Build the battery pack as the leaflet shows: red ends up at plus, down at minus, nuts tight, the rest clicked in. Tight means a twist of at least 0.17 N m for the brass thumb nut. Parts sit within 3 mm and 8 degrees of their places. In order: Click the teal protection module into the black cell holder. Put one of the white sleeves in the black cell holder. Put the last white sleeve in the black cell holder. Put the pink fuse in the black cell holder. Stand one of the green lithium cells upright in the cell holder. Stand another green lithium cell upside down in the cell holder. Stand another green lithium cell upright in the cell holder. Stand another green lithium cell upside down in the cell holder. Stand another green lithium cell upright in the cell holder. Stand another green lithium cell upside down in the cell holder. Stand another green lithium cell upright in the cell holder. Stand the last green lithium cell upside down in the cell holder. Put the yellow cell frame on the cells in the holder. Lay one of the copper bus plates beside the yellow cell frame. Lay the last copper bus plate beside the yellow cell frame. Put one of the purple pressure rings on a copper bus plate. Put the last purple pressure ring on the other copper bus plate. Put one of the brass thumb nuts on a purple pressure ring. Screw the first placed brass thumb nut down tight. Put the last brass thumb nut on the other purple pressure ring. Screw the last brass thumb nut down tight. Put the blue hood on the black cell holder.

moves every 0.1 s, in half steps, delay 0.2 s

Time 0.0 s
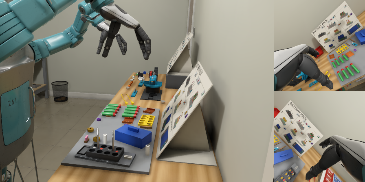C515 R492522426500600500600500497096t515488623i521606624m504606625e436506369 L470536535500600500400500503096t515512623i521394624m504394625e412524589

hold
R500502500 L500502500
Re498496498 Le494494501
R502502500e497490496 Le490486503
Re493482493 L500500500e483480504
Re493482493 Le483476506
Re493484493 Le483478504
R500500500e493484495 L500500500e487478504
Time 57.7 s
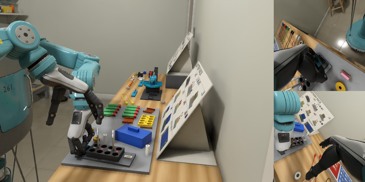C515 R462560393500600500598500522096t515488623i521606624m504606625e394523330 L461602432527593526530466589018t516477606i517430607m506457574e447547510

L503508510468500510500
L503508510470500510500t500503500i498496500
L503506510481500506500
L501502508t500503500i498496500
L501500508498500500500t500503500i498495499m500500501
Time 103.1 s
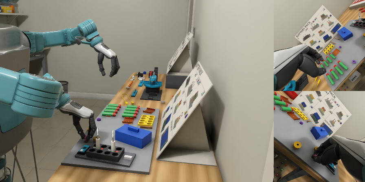C515 R456600451512599499598488487003t515536625i524554626m506554626e444542385 L467559525500600500404500528023t515472624i524434626m506434625e404525592

R500488500m499491496
R502474498500498500500i497489496e504478497
R511458491500488500500e501460474
R522450483500476500500m500490495e493450447
R532452474500466500500e481448425
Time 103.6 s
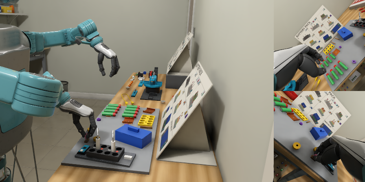C515 R456598451512599499598488487001t515539624i524554625m506555625e444540385 L467559525500600500404500528023t515472624i524434626m506434625e404525592

R536458470500462500500e472452418
R536462470500462500500
R536466470500462500500
R536470470500460500500
R536472470500460502500
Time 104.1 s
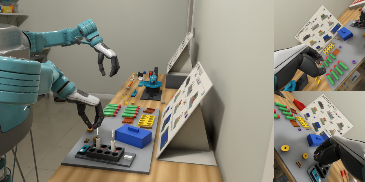C515 R464586445512599502598488516000t515539624i524554625m506555625e439528367 L467559525500600500404500528023t515472624i524434626m506434625e404525592

R536474470500462500500
R536476470502462500500
R536480470500460500500e468474466
R538480471500460500500e475470477
R538484471500462500500
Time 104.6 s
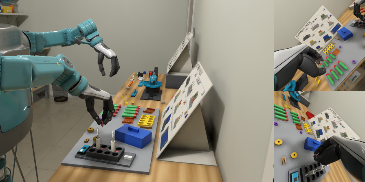C515 R473579437510599505586488549000t515539624i524554625m506555625e428522352 L467559525500600500404500528023t515472624i524434626m506434625e404525592

R536486470500462500500
R536492470500460500500
R538496471500460500500
R538504473500460500500
R536514472500460500500
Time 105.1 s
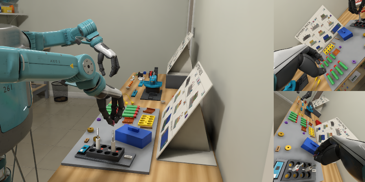C515 R483575429508599508564489576000t515539624i524554625m506555625e424516348 L467559525500600500404500528023t515472624i524434626m506434625e404525592

R536530472500460500500
R534548474500462500500
R525570481500472498500
R516578488500482498500
R507554493
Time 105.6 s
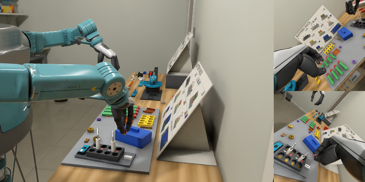C515 R492580422504599511535488593000t515539624i524554625m506555625e428527352 L467559525500600500404500528023t515472624i524434626m506434625e404525592

R502520498
hold
hold
hold
R500500500500498500500
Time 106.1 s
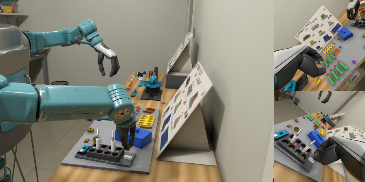C515 R494591420503599512527488596000t515539624i524554625m506555625e430534354 L467559525500600500404500528023t515472624i524434626m506434625e404525592

hold
R500500500
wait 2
R504516502
R508532503500502502500e507510511
R506532503
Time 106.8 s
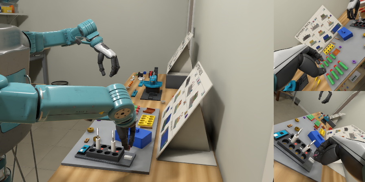C515 R494591420503599511526488596000t515539624i524554625m506555625e430534354 L467559525500600500404500528023t515472624i524434626m506434625e404525592

R502522500500500500500
R500518500
R500518500
R500518500
hold
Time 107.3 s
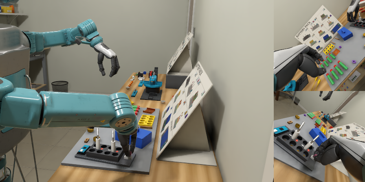C515 R495597421503599512527488596000t515539624i524554625m506555625e431537356 L467559525500600500404500528023t515472624i524434626m506434625e404525592

hold
Rt502519492
hold
hold
R500518500t503520492i497487495
R500524500t503521491m499489494
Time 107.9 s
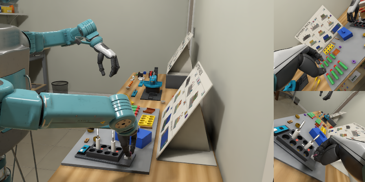C515 R495598421503599512527488596000t515539623i524554626m506555625e431537356 L467559525500600500404500528023t515472624i524434626m506434625e404525592

R498528498i497487494
R498530498
Rm499490495
hold
hold
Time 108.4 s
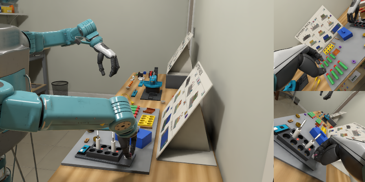C515 R495599421504599512527487596000t516540623i523554625m506555624e431538356 L467558525500600500404500528023t515472624i524434626m506434625e404525592

R500516498
R500508498
R500500500
R500494500
R500494500
hold
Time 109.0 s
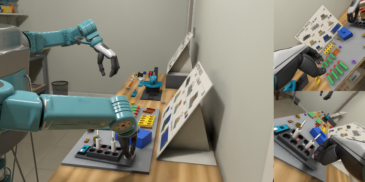C515 R495599421503599512527488596000t516539623i523555625m506555625e431538356 L467559525500600500404500528023t515472624i524434626m506434625e404525592

hold
hold
hold
R500502500
R500506500t502517493i498491496m500492496
Rt500506498i500497499m500497499
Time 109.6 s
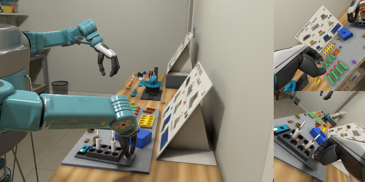C515 R495598421503599511527488596000t515539623i523555625m506555625e431538356 L467559525500600500404500528023t515472624i524434626m506434625e404525592

Rt500499500i500501500m500501500
R500504500t500499500i500501500m499501500
R500502500t500498500i500502500m500502500
Rt500498500i500502500m500503500
R500498500t500495500i500505500m500505500
R502484498498500500500t500495500i500505500
R504468497494500501500m500503500e506472501
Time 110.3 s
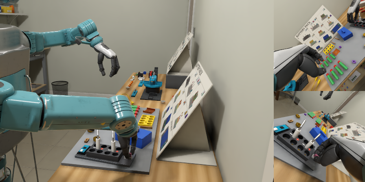C515 R495599421503599512527488596007t515536624i523558625m506558625e431538356 L467559525500600500404500528023t515472624i524434626m506434625e404525592

R509452491485500504500e513454510
R516444488481500506500e518450518
R513460492485500504500t500500501
hold
hold
